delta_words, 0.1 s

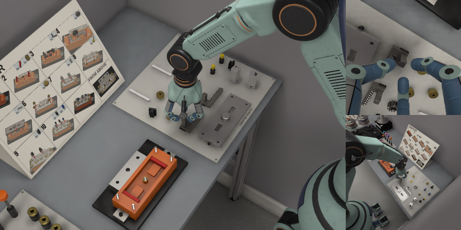R 34 1086 783, 0 100 0, -83 0 56, 27, tips 0 -21 147, 19 11 147, -18 11 146. Base. Camera 1153, 0 81 58, 100 0 0

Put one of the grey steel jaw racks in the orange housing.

R down 7 tipaway 0 open 1t500500500i500500500m500500500 B500500500
